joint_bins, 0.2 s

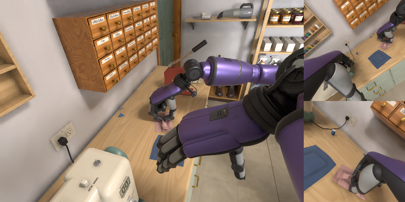R joints 82 34 -65 60 66 -61 10, 1062 -397 893, 1 1 -100, 97 23 1, 0, tips 30 69 194, 32 94 196, 11 79 109, -18 75 98, -39 73 89. L joints 99 13 -72 93 57 -99 72, 806 -16 1104, 0 0 -100, -100 0 0, 168, tips 26 19 216, 37 -182 218, 7 -183 219, -22 -184 213, -49 -181 180. Torso joints 382. Camera 796 311 1538, 35 -75 -56, -93 -37 -8

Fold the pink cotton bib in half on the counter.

127 127 128 125 128 129 126 0 128 128 128 128 128 128 128 128 128 128 128 128 128 128 128 128 128 128 128 128 128 128 255 128 128 128 128 128 128 128 128 128 128 128 128 128 128 128 128
